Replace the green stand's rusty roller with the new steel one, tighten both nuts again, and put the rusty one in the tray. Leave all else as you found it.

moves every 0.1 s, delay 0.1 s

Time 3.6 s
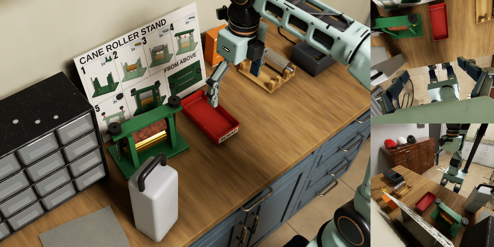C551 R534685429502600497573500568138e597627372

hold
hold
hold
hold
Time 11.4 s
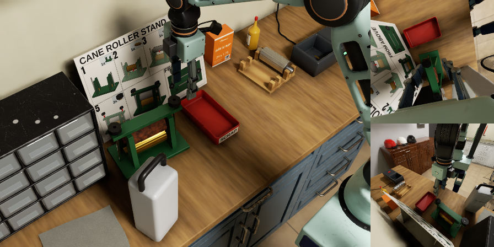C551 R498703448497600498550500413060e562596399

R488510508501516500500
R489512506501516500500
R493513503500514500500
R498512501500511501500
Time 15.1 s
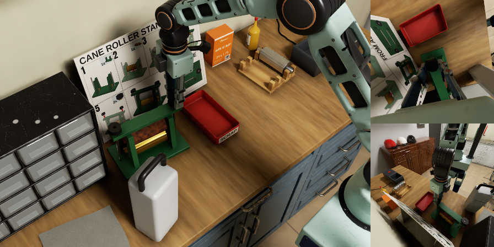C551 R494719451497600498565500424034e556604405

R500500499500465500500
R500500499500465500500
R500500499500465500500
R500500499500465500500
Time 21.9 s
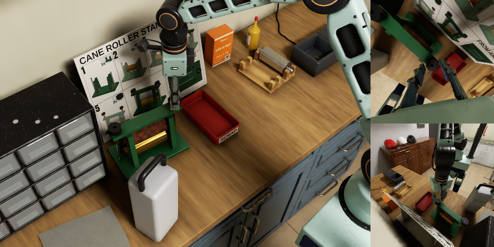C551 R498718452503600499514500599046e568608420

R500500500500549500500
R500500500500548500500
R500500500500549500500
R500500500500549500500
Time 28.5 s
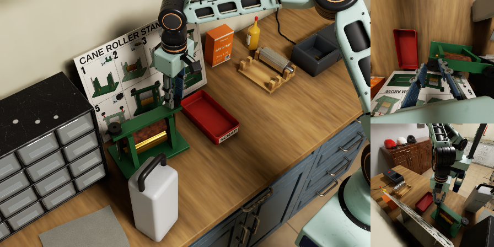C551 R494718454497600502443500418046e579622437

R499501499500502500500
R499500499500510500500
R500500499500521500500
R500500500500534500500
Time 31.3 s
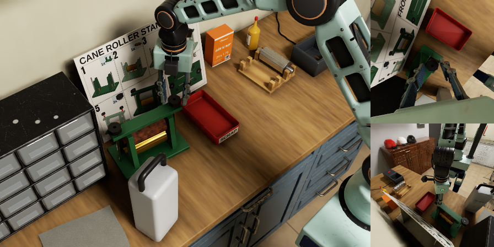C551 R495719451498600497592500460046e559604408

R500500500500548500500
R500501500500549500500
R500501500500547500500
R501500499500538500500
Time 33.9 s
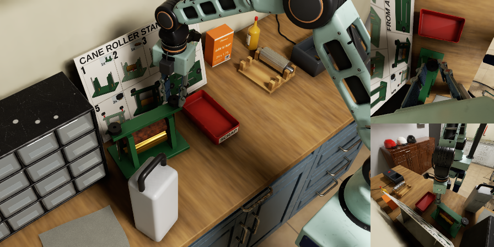C551 R495719450499600497596500473034e560605410

R500499500500452500500e510503513
R500499500500452500500
R500499500500451500500
R500499500500451500500
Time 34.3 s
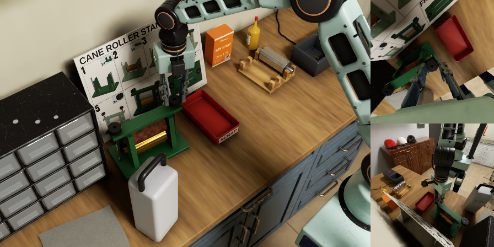C551 R497719451502600497585500552034e564606415

R501499500500452500500
R501498500500452500500
R501498500500451500500
R501498500500451500500
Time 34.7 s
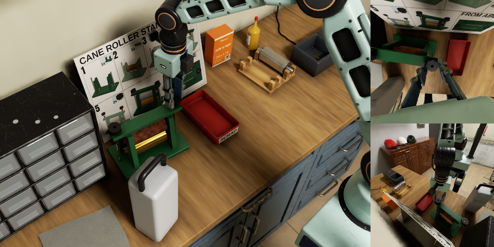C551 R498719452503600499529500596034e567607419

R501498500500451500500e510507514
R501498500500451500500
R501498500500452500500
R501498500500451500500
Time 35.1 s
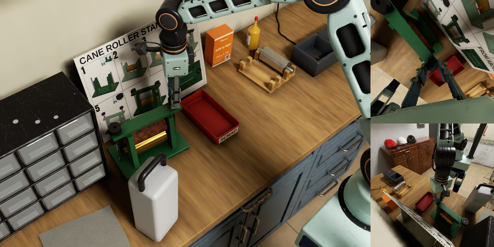C551 R497718453503600501457500590034e571610424

R501498501500451500500
R501498501500451500500
R501498501500452500500
R501498501500452500500
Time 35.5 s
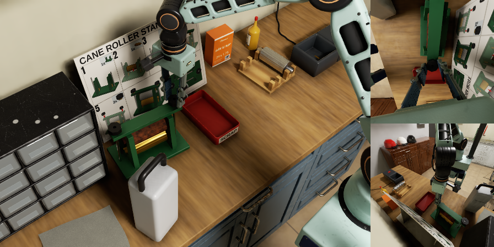C551 R496718454502600503411500546034e574614429

R500497501500452500500e508511512
R500497501500451500500
R500497501500451500500
R500497501500451500500
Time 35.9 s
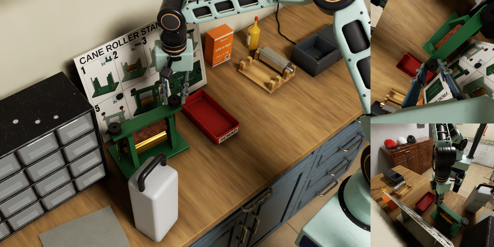C551 R495718454499600503406500466034e577618433

R500497501500453500500
R500497501500462500500
R500497501500473500500
R500497501500485500500
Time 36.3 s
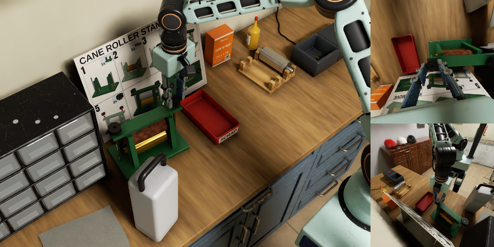C551 R494718454498600502436500423034e578621436

hold
hold
R500497500500501500514
R500497500500501500512
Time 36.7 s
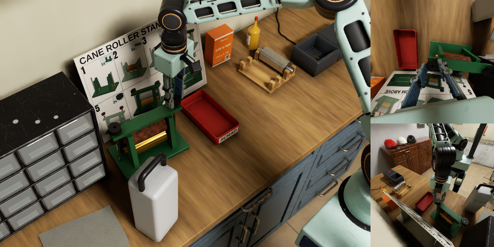C551 R494718454497600502443500418034e579622436

hold
R500501499500500500500
R500501500500502500500e501503502
R501500500500510500500
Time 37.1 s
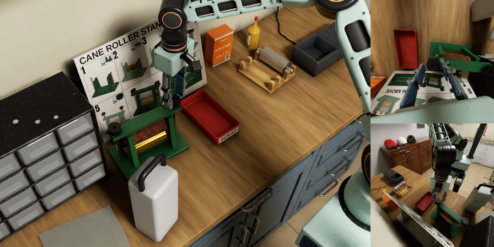C551 R494718454497600502443500418046e579622436

R500500500500521500500
R500501499500534500500
R500501499500543500500
R500500500500547500500
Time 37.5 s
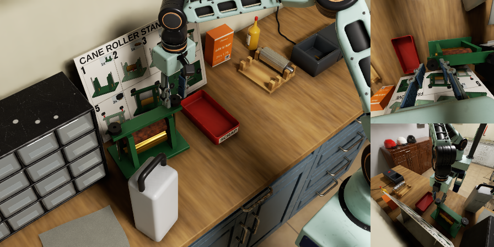C551 R495718454498600503416500446046e577618434

R499500500500548500500
R499500500500549500500e494492492
R500500499500549500500
R500499500500549500500
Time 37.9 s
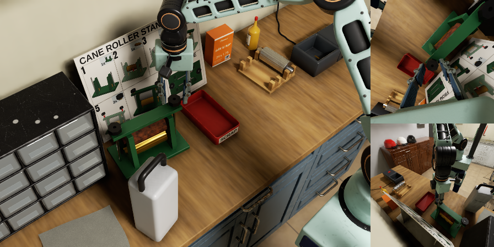C551 R496718455501600503403500525046e575614430

R500499500500549500500
R500500500500548500500
R500501500500548500500
R499500500500549500500
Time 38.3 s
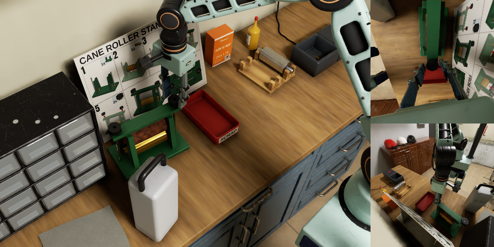C551 R497718454503600502437500578046e571610425

R499500500500549500500e494495492
R500500500500548500500
R501500500500548500500
R500500500500548500500
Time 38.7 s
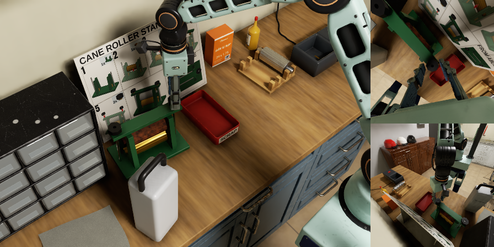C551 R498718452503600499514500599046e568608420

R500500500500549500500
R500500500500549500500
R500501500500549500500
R500500500500549500500
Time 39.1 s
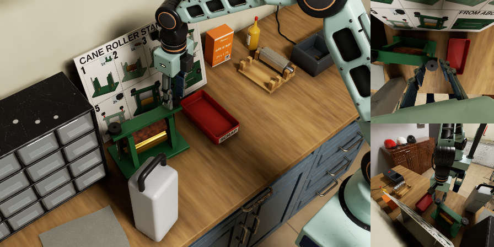C551 R497718451502600498571500570046e564606415

R500500500500548500500
R501500500500548500500e494497491
R501500500500549500500
R500500500500549500500
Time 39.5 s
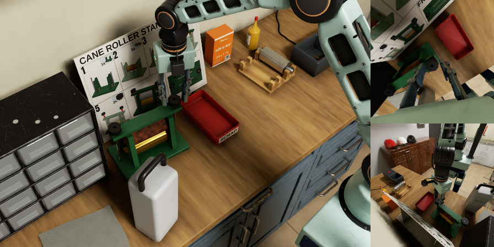C551 R496718450500600497600500495046e561605411

R499500500500548500500
R499500500500548500500
R500500500500549500500
R500501500500549500500
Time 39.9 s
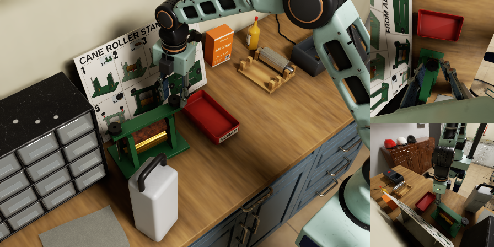C551 R494718451497600498571500430046e557604406

R500501500500547500500e493500492
R501500500500538499500
R501500501500527499500
R500500500500514500500
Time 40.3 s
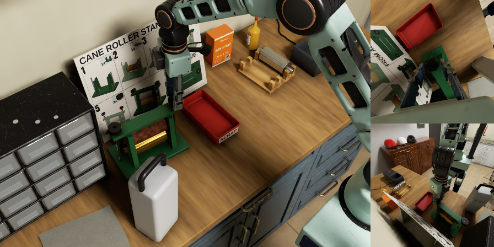C551 R494718452497600499525500403046e554604403

R500500500501505500500
hold
hold
R500500500500499500460
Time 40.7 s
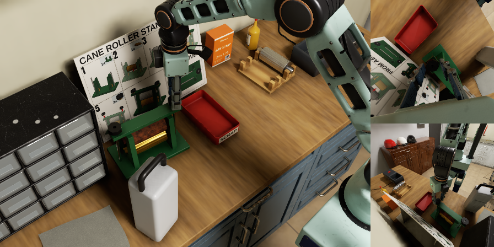C551 R493718452497600500517501401046e554604402

R500500500500500500460
R500500500500500500460
R500500500500500500462
hold
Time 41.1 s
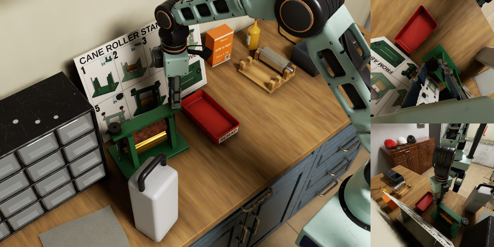C551 R493718452497600500517501402034e554604402

hold
hold
hold
R500500501500490500500
R500500501500478500500
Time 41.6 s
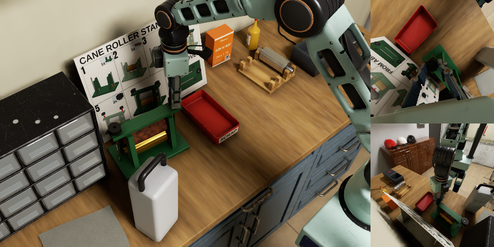C551 R493718452497600500528501404034e554604403

R500500500500465500500
R500500500500456500500
R500500500499452500500
R500500500500451500500
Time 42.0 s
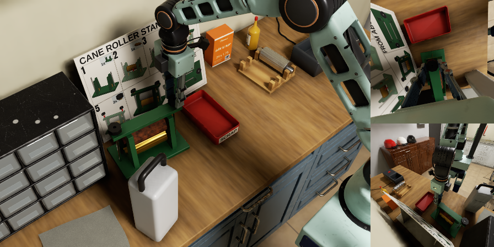C551 R494718451498600498580501441034e557604406

R500499500500452500500e510502513
R500499500499452500500
R500499500500451500500
R500499500500451500500
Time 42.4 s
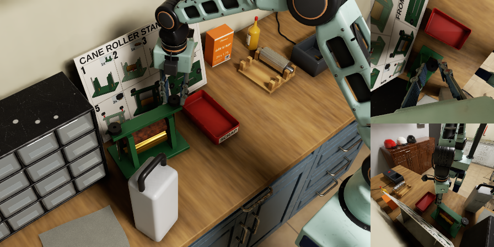C551 R496718450499600497600501500034e561605411

R500499500500451500500
R500499500500451500500
R501499500500451500500
R501499500500452500500
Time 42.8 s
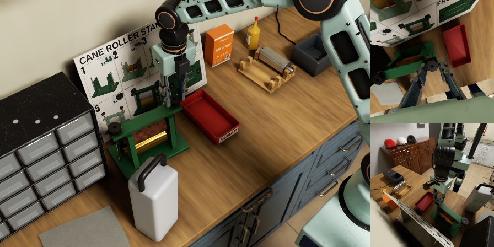C551 R497718451501600498574501567034e565606415

R501499500500452499500e509506513
R501499500500451499500
R501500500500451500500
R501500500500452500500
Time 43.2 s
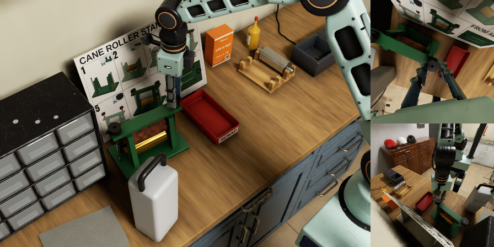C551 R498718452503600500510500599034e568608421

R501500500500452500500
R501500500500452500500
R501500500500451500500
R501499500500451499500e508509513
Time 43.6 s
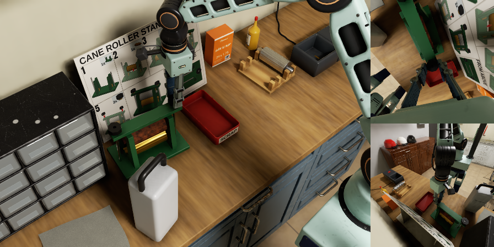C551 R497718454502600502441500581034e572611425

R501499500500451499500
R501499500500452500500
R501500500500452500500
R500500500500451500500
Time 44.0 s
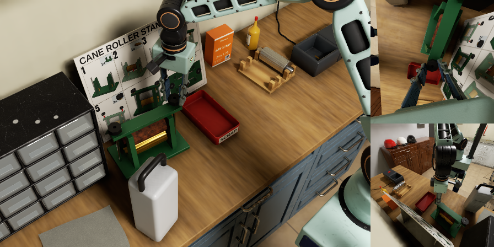C551 R496717455501600503401500512034e575614430

R500500500500451500500
R500500500500451500500
R501500500500451500500e507513512
R500500500500453500500
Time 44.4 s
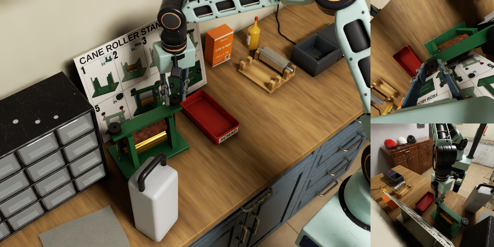C551 R494717454499600503414501449034e577619434

R500499500499462500500
R500499500500473500500
R499500500500485500500
hold
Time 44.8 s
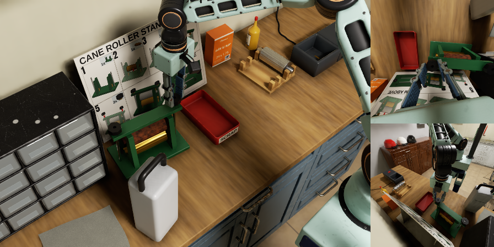C551 R494717454498600502442501418034e579622436

hold
hold
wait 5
R501497500
R501495501
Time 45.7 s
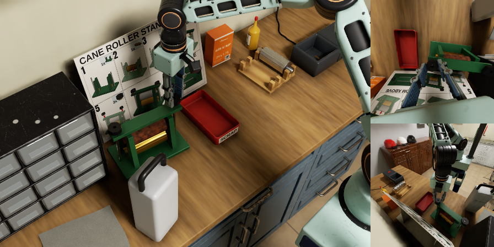C551 R494717454498600502443500418034e579621436

R500492501
R500490500
R501487499500502500500
R503486498500505500500
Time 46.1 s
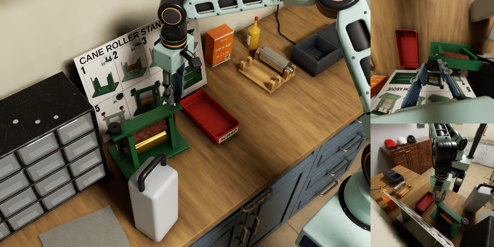C551 R494713454498600502442500418034e579619435

R507489496500510500500
R511494494500515500500
R513499494500518500500
R514502493499518500500
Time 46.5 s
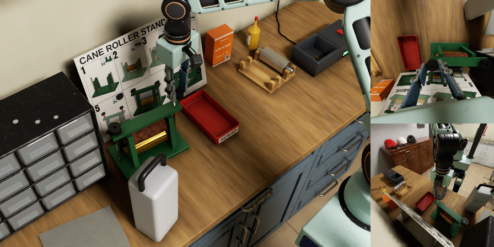C551 R498710452498600503429500430034e583614433

R515504493499518500500e511492497
R516504494500518499500e511492497
R515503494500517499500e509490495
R514504494500518500500
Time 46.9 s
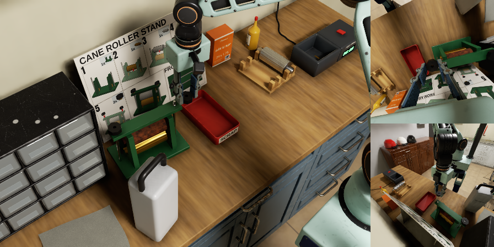C551 R505711449499600503411500454034e588610431

R514504493500518500500
R514504493499518500500
R514504493499518500500
R514504494500518499500
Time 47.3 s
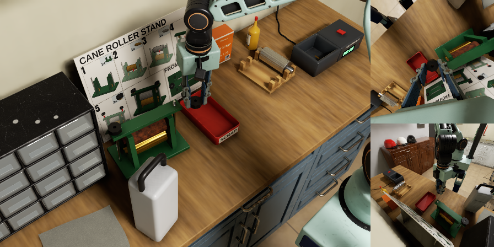C551 R512713447499600503402500480034e591605427

R514505493500518499500
R514506494500518500500
R513508494500518500500
R512510495500518500500
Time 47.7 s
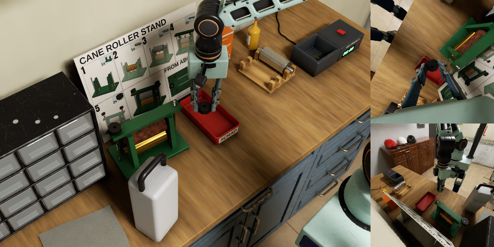C551 R518715444500600503400500504034e593601423

R510512494500518500500
R510511495500518500500
R510511495500518500500
R510512495500518500500
